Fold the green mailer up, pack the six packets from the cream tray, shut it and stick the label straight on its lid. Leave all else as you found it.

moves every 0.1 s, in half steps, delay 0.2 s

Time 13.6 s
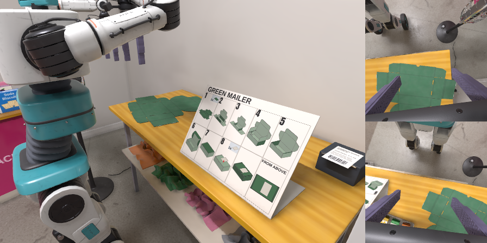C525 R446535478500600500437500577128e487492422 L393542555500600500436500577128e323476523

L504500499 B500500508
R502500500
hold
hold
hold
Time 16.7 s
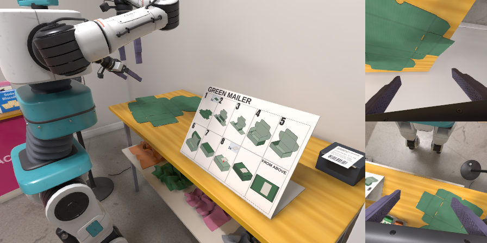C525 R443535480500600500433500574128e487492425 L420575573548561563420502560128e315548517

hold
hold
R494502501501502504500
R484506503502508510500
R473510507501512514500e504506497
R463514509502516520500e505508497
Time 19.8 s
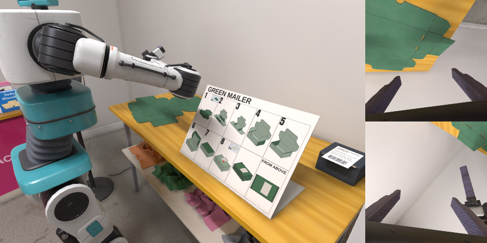C525 R460543534490507599409539488128e500541400 L420575574548561562420502560128e314547517

R567620458466544556500e498520482
R556610452471542547500e498518482
R545598448473538540500e497516484
R533582451478532533500e497512486
R524568458480526524500e500508490
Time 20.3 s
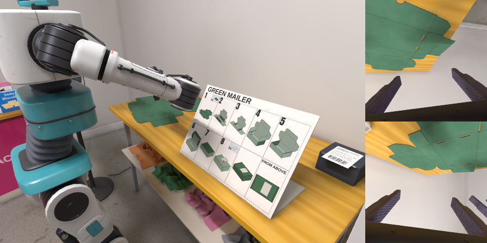C525 R478575522518539590403490524128e499547394 L420575574548561562420502560128e314547517

R518552466485520519500e499506494
R511534475490514512500e499504494
R507518484495508505500e500502498
R503506495
R500502500498500500500
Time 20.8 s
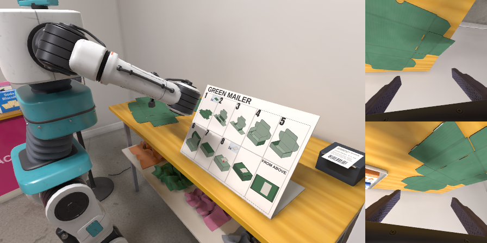C525 R482588514525553581412478542128e499549392 L419575574548561562420502560128e314547517

hold
R500500500500500500500
E498501
E481510
E453525
E426540
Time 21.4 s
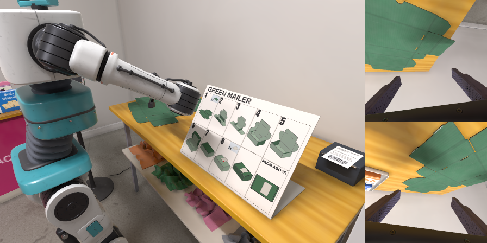C525 R482588514526553581412478542128e499549392 L420575574548561562420502560128e314547517

E414547
E424541
E452526
hold
hold
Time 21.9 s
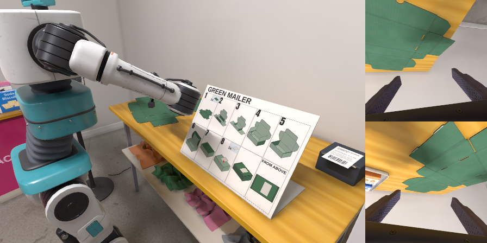C525 R482588514526553581412478542128e499549392 L420575574548561562420502560128e314547517

hold
hold
hold
hold
R501504504496502501490 L505506511500500500492
R503510508491502501465 L513516525500500500472
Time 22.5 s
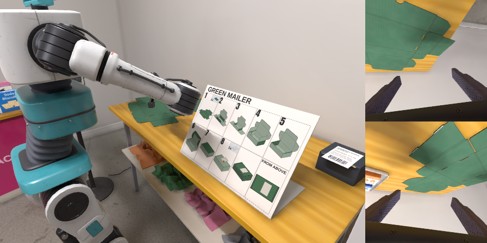C525 R482589514526554580412478543128e499549392 L420575574548561562420502560128e314547517

R508520511484504502500 L524528544
R508528514477506502460 L536536560502500499460
R511532515472508503469 L542542568503500500476
R511534515471510504460 L542548571501500502473
R512534516468510503470 L543550573
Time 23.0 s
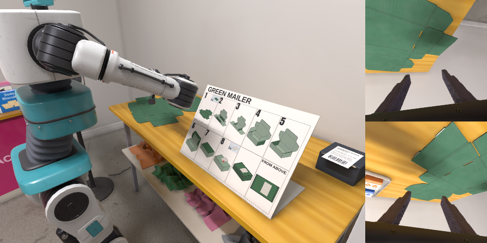C525 R484594517528567569415485550063e497545402 L427583587548561563420502560076e325554519

R513532518468508503468 L544548572502500499474
R515536517471508504500 L546548573
R516544515475508503488 L546548573503500500478
R519550516484506502500 L544550572
R521550512490504500500 L543554566503500500492
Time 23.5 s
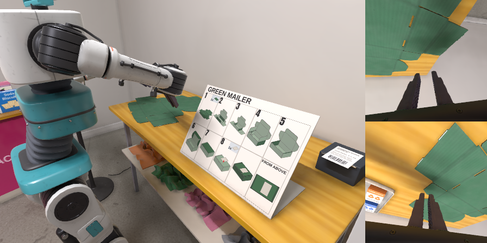C525 R488605522530584545419497559000e488541419 L440597607548561563420501560008e346559522

R517542507496502501500 L539558553
R512530503e491502509 L533558538
R507516503500500500500e497498502 L524548522
L514534509
L507518503
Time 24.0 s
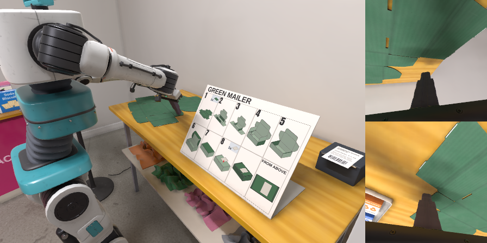C525 R492615524530586540421500561000e483543423 L450612620548560564420500560000e368556522

hold
hold
hold
R498516501 L495518504
R498530501 L495532506
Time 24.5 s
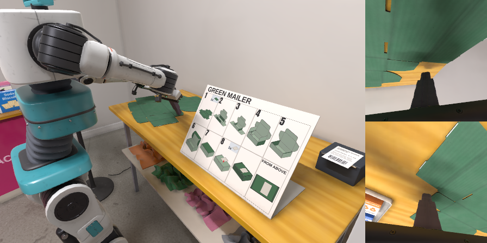C525 R492615524531586540421500561000e483543423 L451614620548560564420500560000e370556522

R498528501 L498530504
R497518500 L499516498
R499508496498500501500 L493508490497502502500
R500502490 L486502481492502506500
R500502480495500504500 L479504464487502512500
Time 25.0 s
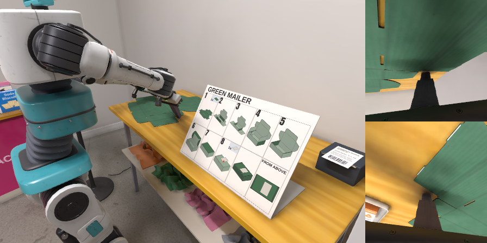C525 R491620524530587540421500561000e480545424 L449619620548561563420500561000e373556521

R499502468492500506500 L470504448482502516500
R499502458490502507500 L464506440478502518500
R500502456490502507500 L463508435477504519500
R499502454489502508500 L463510435477504519500e460494509
R499502451487502509500 L463510435476504518500e467490509
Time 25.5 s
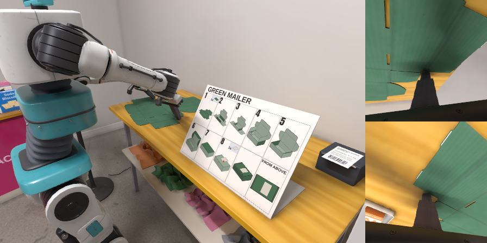C525 R491621515526590534421500561000e485545419 L442619607539577551422499562000e360558522

R499502451487500509500 L461510432474504519500
R500502453487500509500 L462510431475504520500
R499502458490502507500 L465510434477504519500
R499502468492502506500 L465510439477504516500
R499502478494500505500 L473510453482504513500
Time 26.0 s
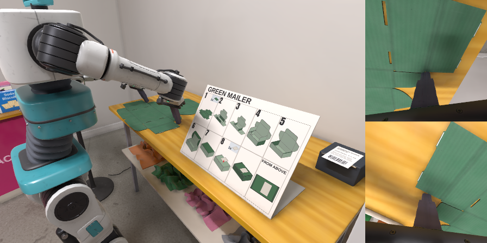C525 R491621502519595524422500562000e491545412 L432620590527591533424499565000e353556524

R499502486495500504500 L482510469487502512500
R501502492 L489508481
L496508491
hold
hold
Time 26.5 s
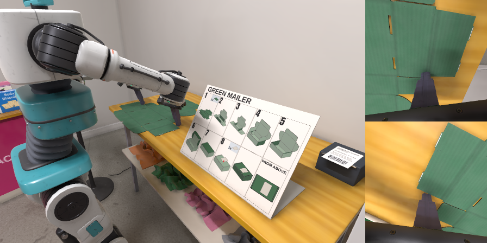C525 R491621498517596521422500563000e492545411 L428620582520595524425499566000e352556524

R502488503 L499494498498502501500
R502472506500498500514e508480504 L498480497498504501514
R493458517502488499508 L495462489503516500510
R481456528502474499521 L488456474506530505528
R460464544504456499500 L478466456511548509500
R445478554507442500524 L475480442515564511540
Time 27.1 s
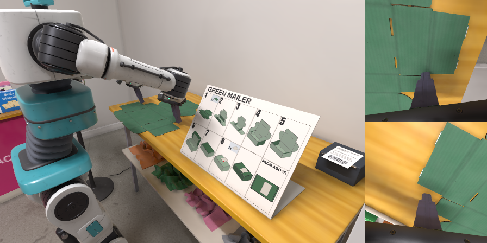C525 R490615501516596522418500557004e493541413 L427615580521595524431497573000e347553525

R436488561509434499500 L472488431515570514534
R431494565509430499534 L474488423515574514532
R430500563509430499500 L475490417515576514500
R435504560509434499507 L475492414517574513517
R444518548509448499500 L474496410515572511500
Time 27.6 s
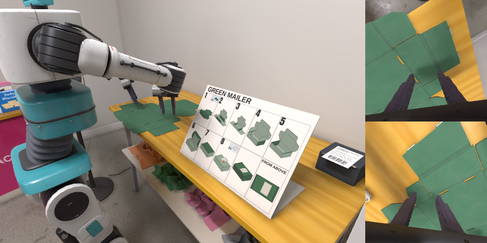C525 R474610517500594533400499502053e486540422 L420609562525594524489479597067e329547525

R455530537506466498500 L475502407517570513506
R469532525504482499500 L480512408518566512500
R481526514 L487520411519560509500
R493516507 L491528415517552507500
L491532423515544504500
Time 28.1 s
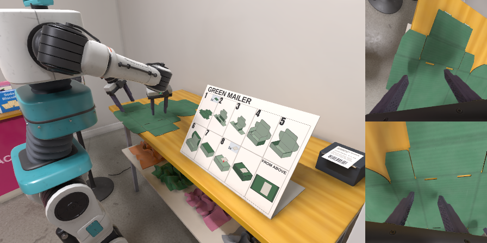C525 R461616527487593536406500466060e475542429 L413610537529593522553465577090e318541523

L491526440511532502500
L492516461508520501500
L496508481
L498502494500502500500
L500500500
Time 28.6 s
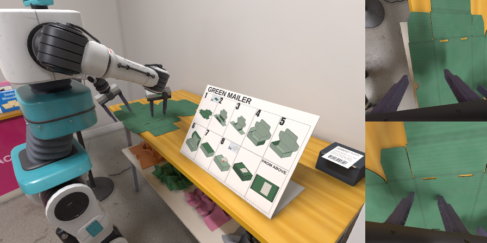C525 R460618528488592536406501467060e475543430 L411616521534591524575459552090e316542521

hold
hold
hold
R499506498 L515524507
R499514498497498500500 L531544515500500503500
R499518498 L534530520
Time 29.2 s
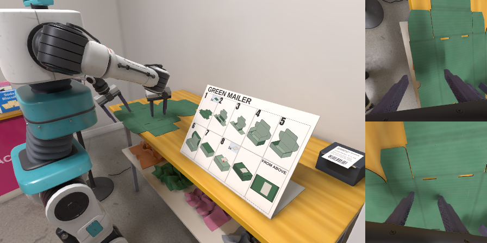C525 R460618528488592536406501467060e475543429 L412618521534591523575459552090e317544521

R497514500 L530502520
R497508500 L514476512
L506456505
L509446506
L516444508
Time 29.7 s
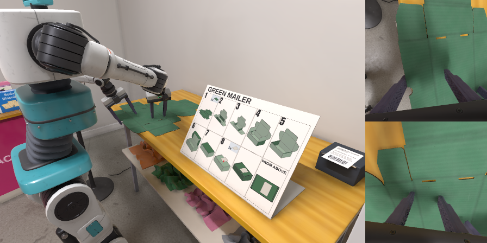C525 R460620528488593535406500466059e473543430 L417619525532592523576460552091e322548522

L524448512
L531454519
L538462525
L542470527
L546480529
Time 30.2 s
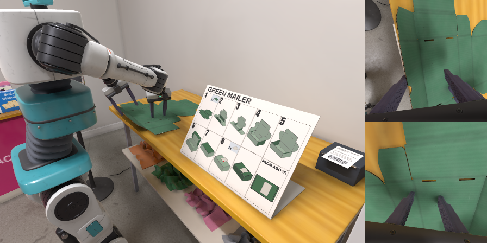C525 R460620528487593535406500466059e473543430 L422606528532592523576461552091e327546525

L547490530
L548500529
L548508529
L544520530
L538528525
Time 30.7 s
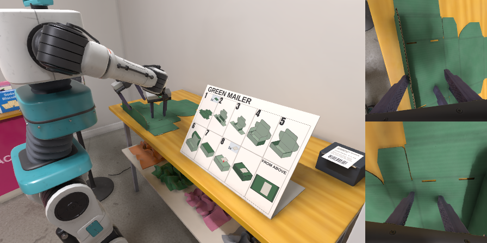C525 R460620528488593535406500466059e473543430 L433604535531592523576461552091e339550526

L521522515
L505508504500500497491
L488496494500500500500
L472490481495498506475
R498508497 L452502468485498521500
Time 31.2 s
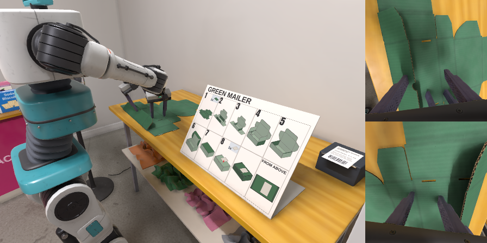C525 R460620528488593536406501466059e473543430 L438607539532592522576461552090e342552526

L442518461477500534476
L443544459474500539500
L451554466476500535481
L466544477485500523500
L483526490493500510475
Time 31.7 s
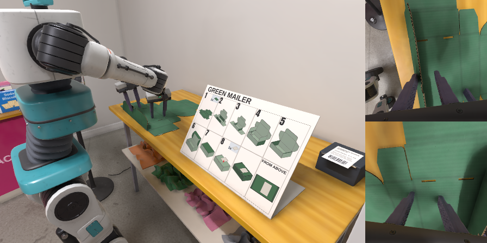C525 R460620528488593536406500466059e473543430 L425613530507600505582491557032e346552526

L491512494
hold
L494504499
hold
hold
